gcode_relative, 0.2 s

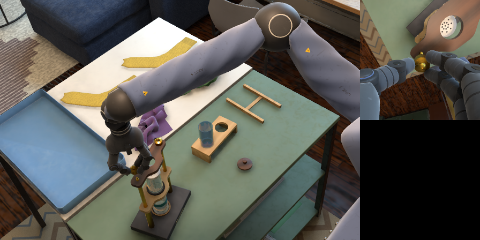R 680 331 380, 0 0 -100, -23 -97 0, 15, tips 0 -19 176, 15 18 178, -15 18 178. Camera -234 614 1576, 60 -31 -73, -56 -82 -11

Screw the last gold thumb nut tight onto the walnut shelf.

G91 G1 X0.1 Y0.2 Z-12.3 A0.0 B0.0 C0.0 S0.2
